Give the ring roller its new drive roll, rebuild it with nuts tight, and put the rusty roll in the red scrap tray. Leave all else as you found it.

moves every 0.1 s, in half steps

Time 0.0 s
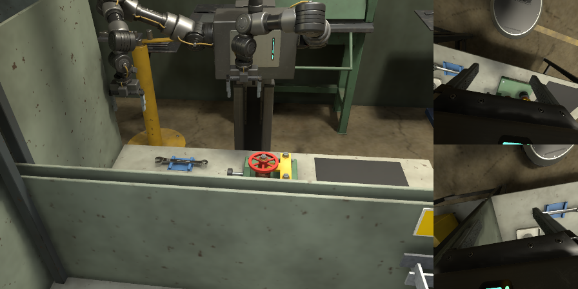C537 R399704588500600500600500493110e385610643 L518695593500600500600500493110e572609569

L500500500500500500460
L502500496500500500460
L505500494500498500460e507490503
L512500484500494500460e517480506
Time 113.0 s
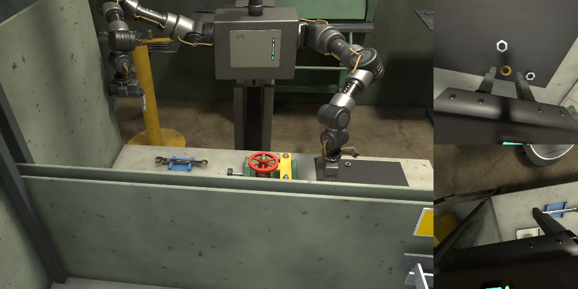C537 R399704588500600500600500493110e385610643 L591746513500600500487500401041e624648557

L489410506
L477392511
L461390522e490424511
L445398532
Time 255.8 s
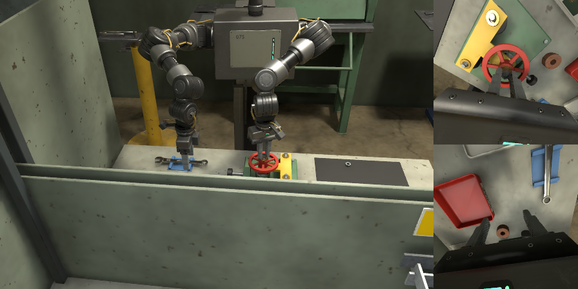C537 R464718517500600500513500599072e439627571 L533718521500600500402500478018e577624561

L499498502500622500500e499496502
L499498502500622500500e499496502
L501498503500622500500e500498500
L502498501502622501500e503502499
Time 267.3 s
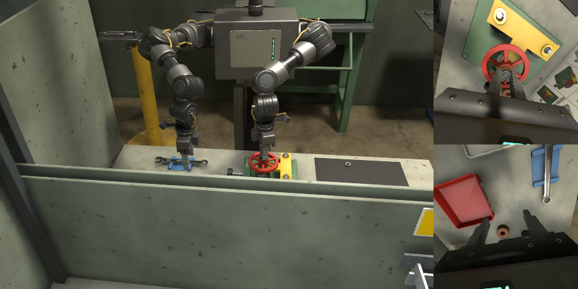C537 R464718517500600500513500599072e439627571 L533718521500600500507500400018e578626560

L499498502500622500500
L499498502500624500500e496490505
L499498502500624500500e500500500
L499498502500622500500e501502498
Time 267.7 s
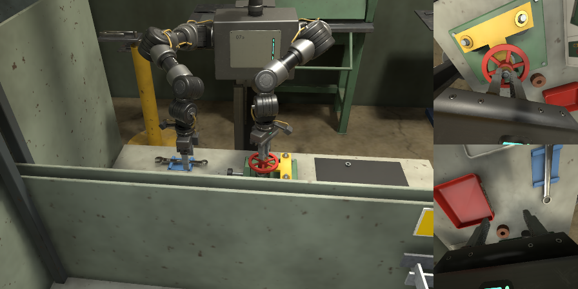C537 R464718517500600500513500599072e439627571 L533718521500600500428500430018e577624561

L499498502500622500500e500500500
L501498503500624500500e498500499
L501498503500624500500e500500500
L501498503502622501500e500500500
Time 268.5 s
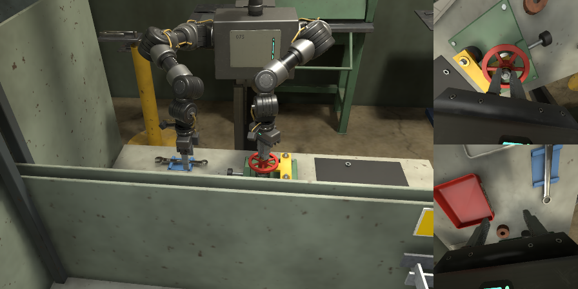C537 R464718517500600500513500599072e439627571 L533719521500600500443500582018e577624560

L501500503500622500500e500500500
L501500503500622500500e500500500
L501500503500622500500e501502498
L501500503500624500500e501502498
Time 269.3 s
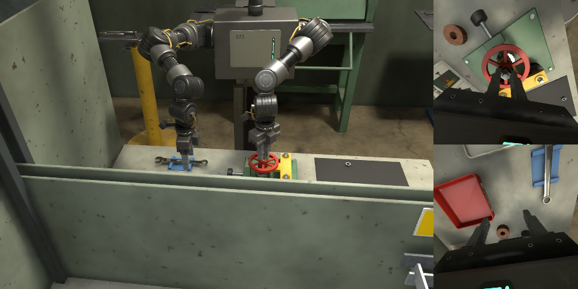C537 R464718517500600500513500599072e439627571 L533719522500600500580500560028e576621562

hold
L501500498500496500500
L501500498500482500500e507512494
L500500500500462500500
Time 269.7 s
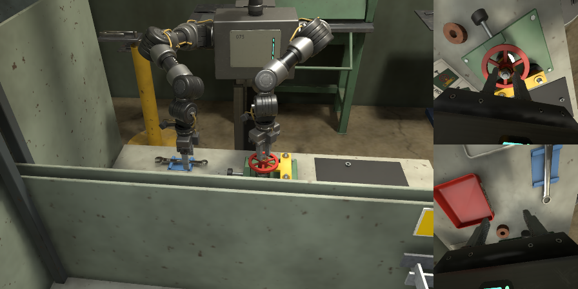C537 R464718517500600500513500599072e439627571 L533718522500600500575500566031e576622562

L500498500500426500500
L500498500500394500500
L500500500500376500500
L500500500500374500500
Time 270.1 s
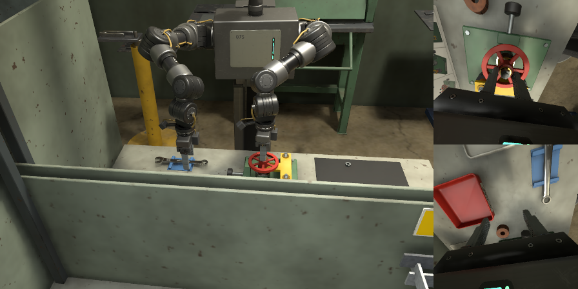C537 R464718517500600500513500599072e439627571 L533718522500600500511500599031e578627559

L500500500500374500500
L500500500500374500500
L500502500500374500500e500514496
L500502500500374500500e498502499
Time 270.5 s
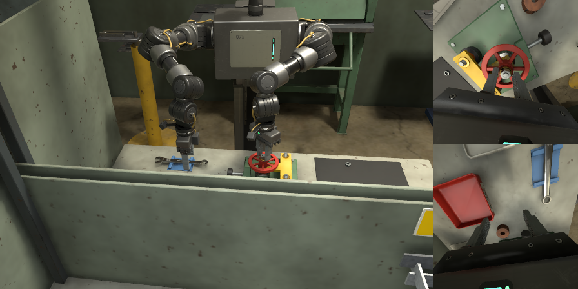C537 R464718517500600500513500599072e439627571 L533719521500600500428499570031e580632558

L500500500499376497500e497494503
L500498500501376498500e499498502
L500498500500376500500e500500500
L502498501500376500500e503500499
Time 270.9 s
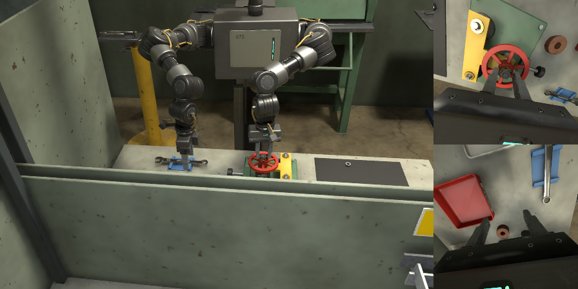C537 R464718517500600500513500599072e439627571 L533718521500600500401500489031e580632558

L502500501500374500500e500498500
L499500502500374500500e500500500
L499500502500374500500e498502499
L499500502500374500500e500498500
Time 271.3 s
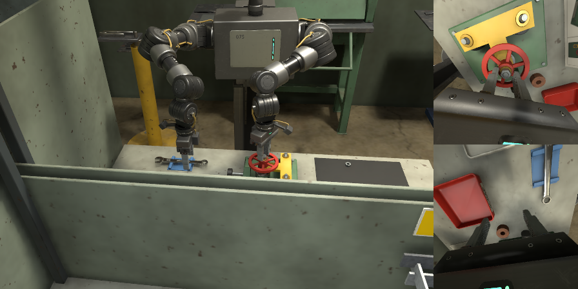C537 R464718517500600500513500599072e439627571 L533718521500600500446500416031e580632558

L502502501501374498500e499498502
L502500501500372500500e498502499
L500500500500374500500e501504498
L499500502500376500500e498500499
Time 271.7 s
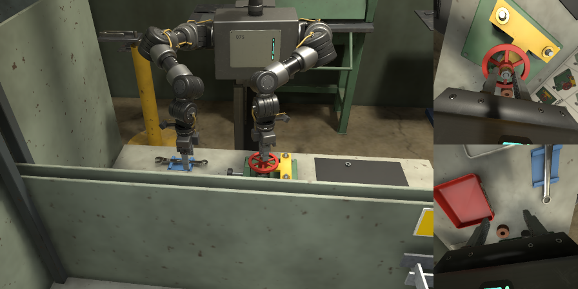C537 R464718517500600500513500599072e439627571 L533719521500600500532500405031e580632558

L500500500500380500500e496498500
L500500500500388500500
L500500500500406500500e501506498
L502502501500430500469e502496501
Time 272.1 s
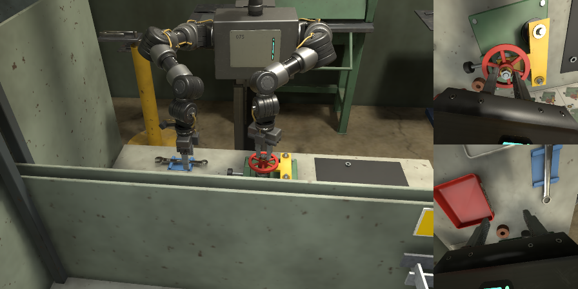C537 R464718517500600500513500599072e439627571 L533719521500600500587500451031e580633557

L502500501500462500500
hold
hold
hold
hold
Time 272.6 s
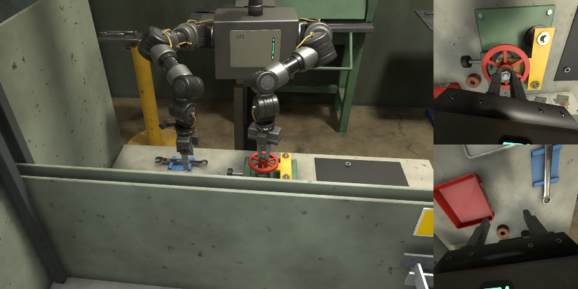C537 R464718517500600500513500599072e439627571 L533719522500600500592500461018e580632558

hold
hold
L500500500500546500500
L500500500500590500500
L497500501500614500500e489472510
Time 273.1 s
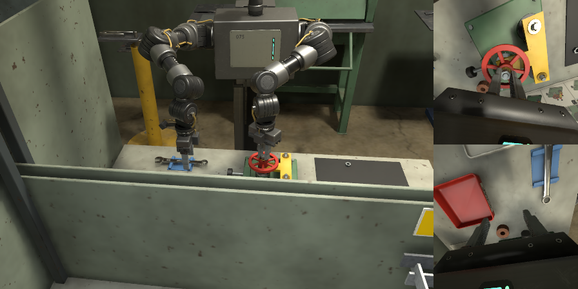C537 R464718517500600500513500599072e439627571 L533719522500600500570500428018e580630558

L497500501500614500500
L497498501500616500500
L497498501500616500500
L497498501500616500500e493488506
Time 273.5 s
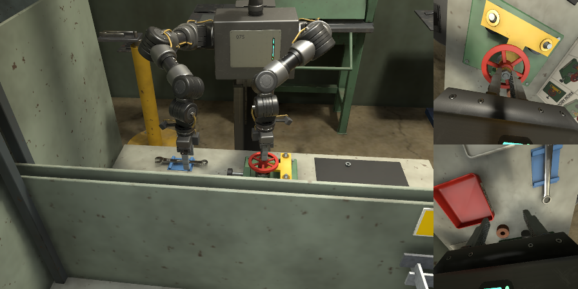C537 R464718517500600500513500599072e439627571 L533719521500600500495500400018e577625560

L497498501500614500500e497498501
L497498501500616500500
L497498501500614500500e499498502
L497498501500614500500e503504499
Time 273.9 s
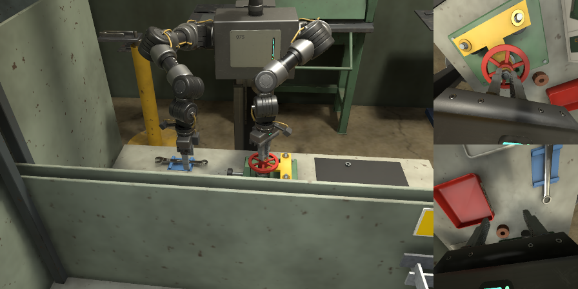C537 R464718517500600500513500599072e439627571 L533719521501600500424500435018e577624561

L499498502502614501500
L499498502502616501500e503500499
L498496504500616500500e503504497
L498496504500614500500e505504498
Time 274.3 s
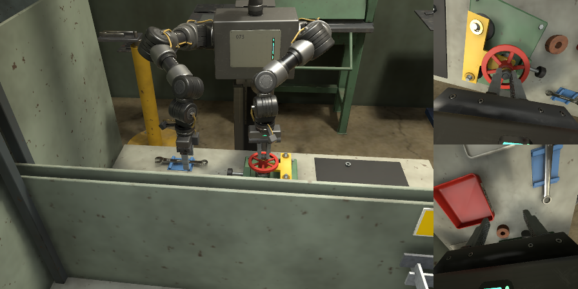C537 R464718517500600500513500599072e439627571 L533719521501600500401501511018e577625560

L500496504502614501500e502498501
L500496504502616501500e504496502
L500496504500616500500e502496501
L500496504500616500500e502498501
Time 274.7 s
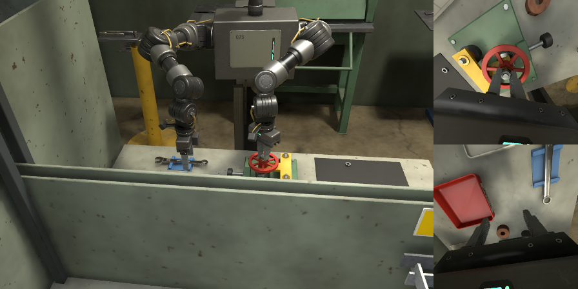C537 R464718517500600500513500599072e439627571 L533719521500600500440500580018e577624560

L501496503502616501500e502498501
L501496503502616501500e500498500
L501496503500608500500e500498500
L502496501500572500500
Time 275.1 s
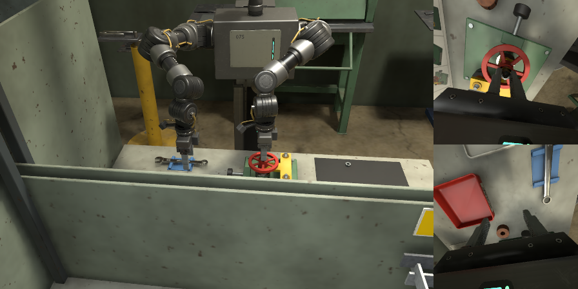C537 R464718517500600500513500599072e439627571 L533719521500600500512500599018e577624560

hold
hold
hold
L502496501500502500515
hold
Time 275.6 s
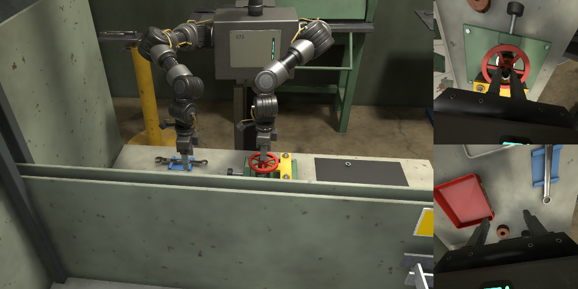C537 R464718517500600500513500599072e439627571 L533719521500600500517500598021e577624561

hold
hold
L499496502
L500492500
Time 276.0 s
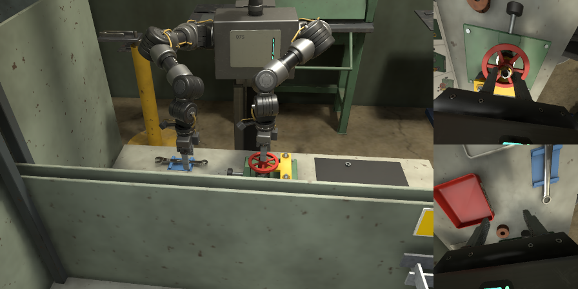C537 R464718517500600500513500599072e439627571 L533718521500600500518500598033e577624561

L500480500500496500500
L504464500500486500500
L526452492500462500500
L560454475500432500500
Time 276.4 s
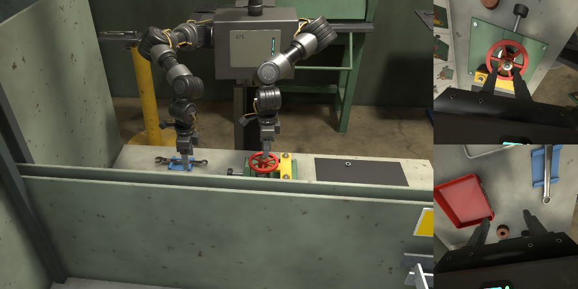C537 R464718518500600500513500599072e439627571 L536710520500600500499500600033e579620562

L590468462500408500500
L607486459500398500500
L614498458500390500500
L613504456501386498500
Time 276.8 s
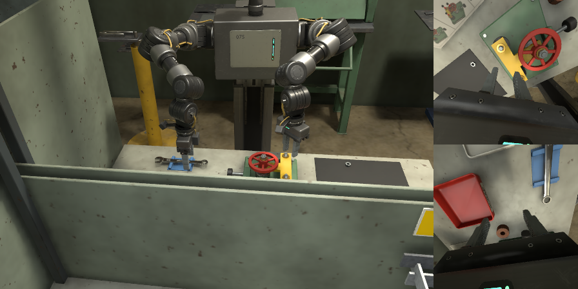C537 R464718517500600500513500599072e439627571 L558708512500600500432500573033e594621559

L608508457501384498500
L603518458501380498500e552530493
L597536461498380499500e546536491
L588558466498380499500
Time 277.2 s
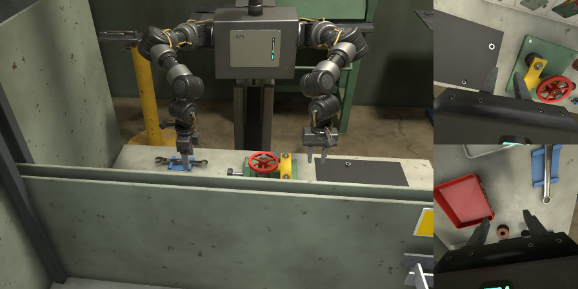C537 R464718517500600500513500599072e439627571 L578713503500600500400500497033e605628557

L576580474500384500500
L558596479500388500500
L538604485499392497500
L518600489499398497500
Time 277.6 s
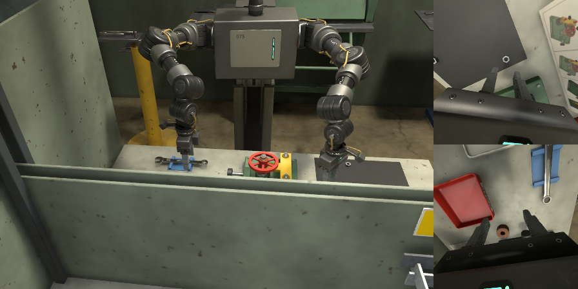C537 R464718517500600500513500599072e439627571 L589733499500600501432500427033e610645554

L507584494498416499500
L500562500500442500500
L499534502500470500500
L499514502498488499500
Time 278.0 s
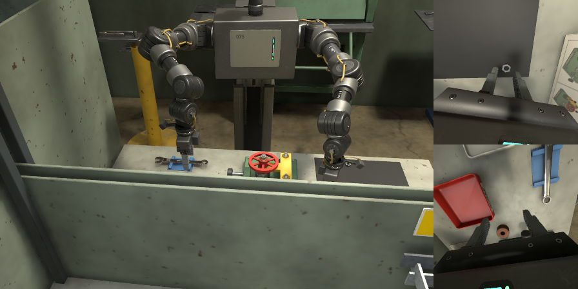C537 R464718517500600500513500599072e439627571 L590744499500600501463501407033e608656554

hold
hold
hold
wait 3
L499510497
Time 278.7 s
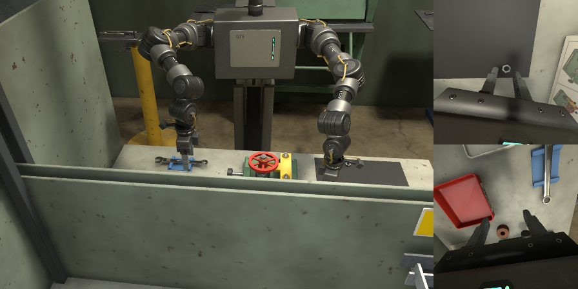C537 R464718517500600500513500599072e439627571 L590744499500600500463500407033e609657554

L499520497500502500500
L500524500
L502522501
L502518501
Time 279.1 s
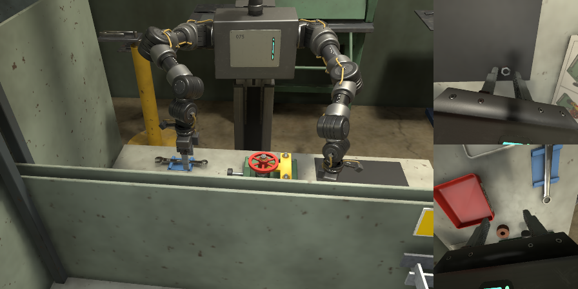C537 R464718517500600500513500599072e439627571 L590748499500600500462500407033e607660554

L500514500
L498508499
L500506500
L500504500
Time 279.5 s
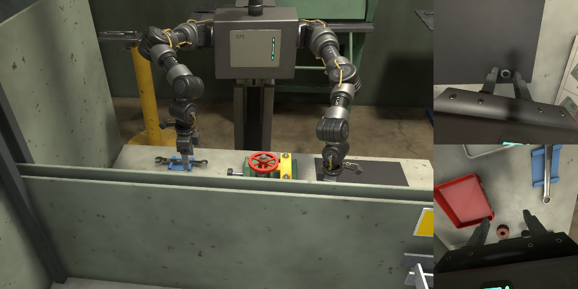C537 R464718517500600500513500599072e439627571 L590751498500600500462500407033e606661554

hold
hold
L499500502500500500467
hold
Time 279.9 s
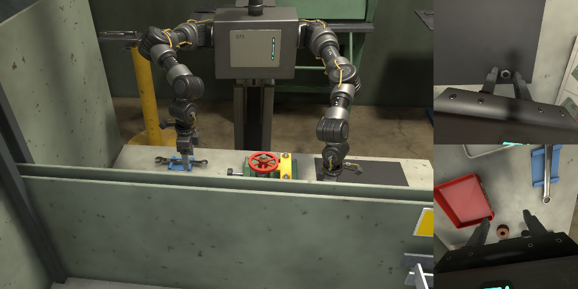C537 R464718517500600500513500599072e439627571 L590751499500600500462500407030e606661554

hold
hold
hold
hold
L503494499
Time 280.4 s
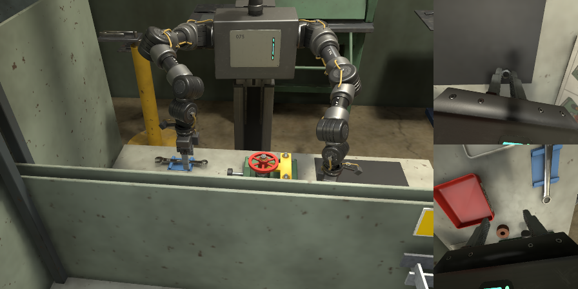C537 R464718517500600500513500599072e439627571 L590751499500600500462500407018e606661554

L503486499
L501474498500490500500
L498460499500476500500
L493440501500450500500e509454500
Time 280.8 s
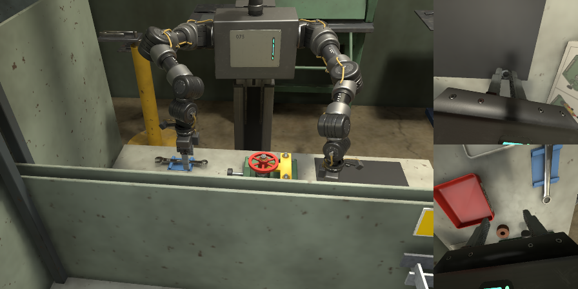C537 R464718517500600500513500599072e439627571 L590745498500600500474500404018e607659554

L484424501500424500500e505432498
L468414503502406501500e492424498
L449414505502398501500e471430502
L432424504500392500500e451448501
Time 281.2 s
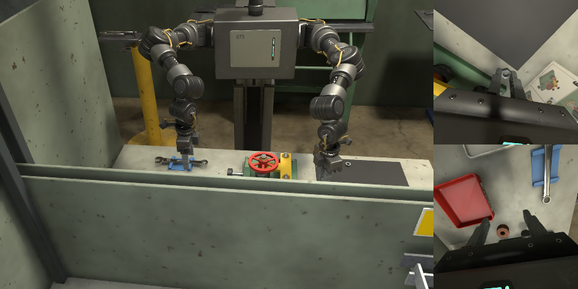C537 R464718517500600500513500599072e439627571 L582728499500600500539500408018e606644554

L419442504500388500500e433460502
L409462502500390500500e421478503
L404476502500394500500e412490505
L408490504500400500500e408504508
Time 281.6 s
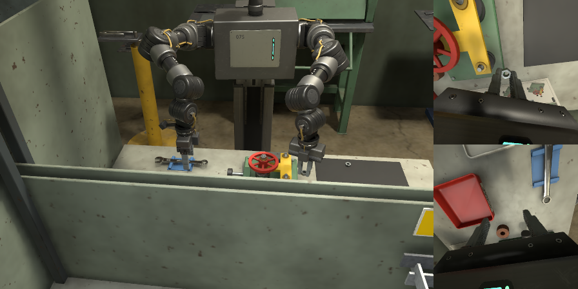C537 R464718517500600500513500599072e439627571 L563720499500600500592500461018e591639555

L420496502500410500500e418506510
L439500503500436500500
L457502502499462502500
L478502501499482502500
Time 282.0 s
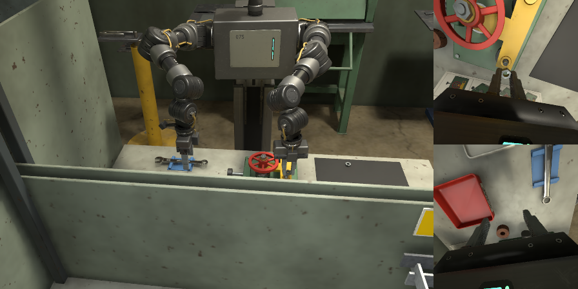C537 R464718517500600500513500599072e439627571 L552720500500600500600500501018e576641557

hold
hold
hold
hold
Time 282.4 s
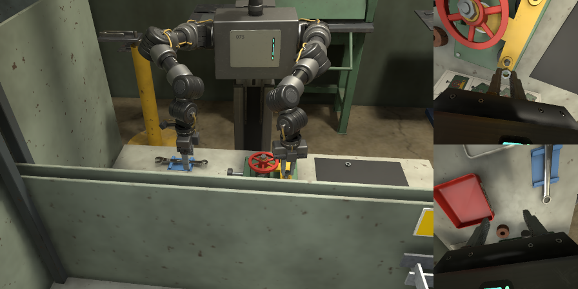C537 R464718517500600500513500599072e439627571 L551720500500600500600500502018e575642557

L500508513
L500514524
L500512520
L501508507
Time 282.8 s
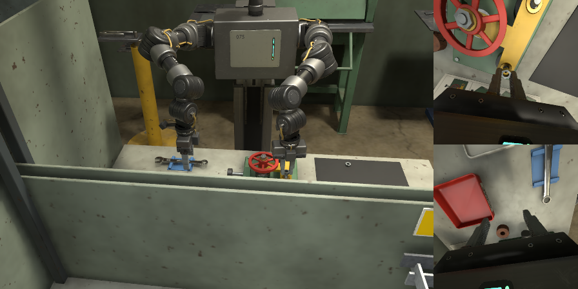C537 R464718517500600500513500599072e439627571 L551723503500600500600500502018e581641556

L499508502
L497510501
L498510499
L501508498
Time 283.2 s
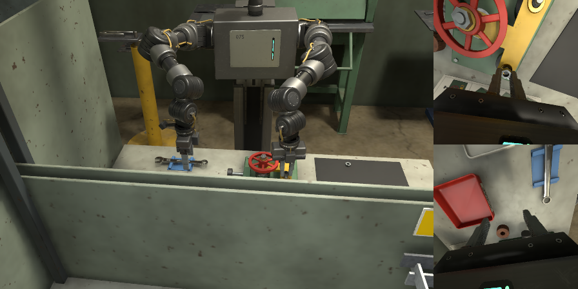C537 R464718517500600500513500599072e439627571 L551724503500600500600500502018e581642556

L500510500
L500508500
hold
hold
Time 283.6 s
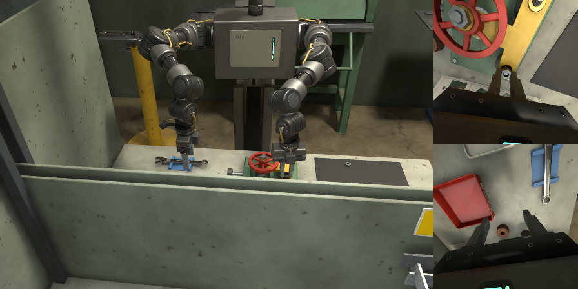C537 R464718518500600500513500599072e439627571 L551725503500600500600500502018e581643555

L500504500500548500500
L500504500500598500500
L499504502500622500500
L499504502500626500500
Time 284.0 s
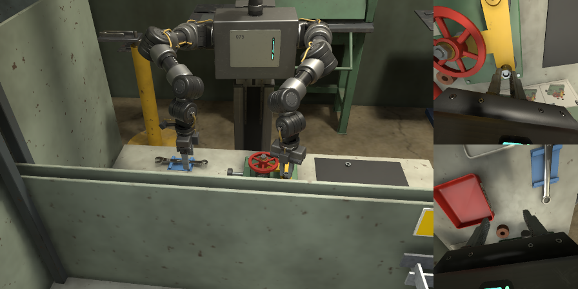C537 R464718518500600500513500599072e439627571 L551725503500600500581500441018e581641556

L499504502500626500500
L501504503500626500500e502492501
L501504503500624500500e503504499
L502504501500622500500e503504499
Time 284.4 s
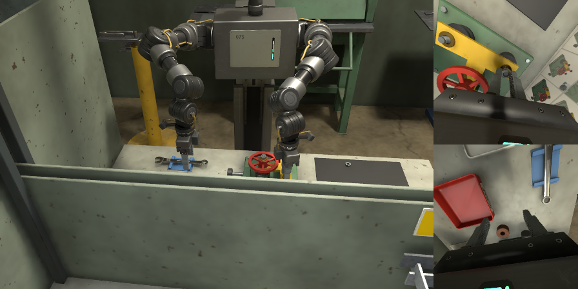C537 R464718518500600500513500599072e439627571 L551725503500600500506500400018e581638556

L502504501500624500500e503502499
L502502501500624500500e503502499
L504502502500626500500e503502499
L504502502500624500500
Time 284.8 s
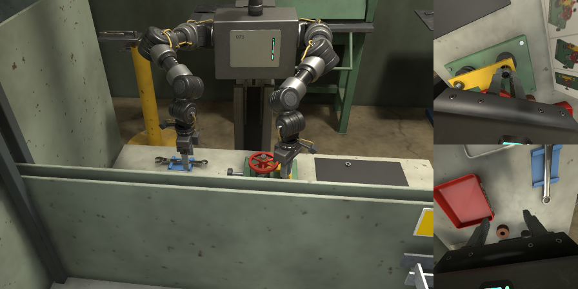C537 R464718518500600500513500599072e439627571 L551725504500600500427500431018e582638556

L504502502500626500500e504496500
L504502502500624500500e503502499
L504502500500622500500e503502499
L504502500500624500500e503502499
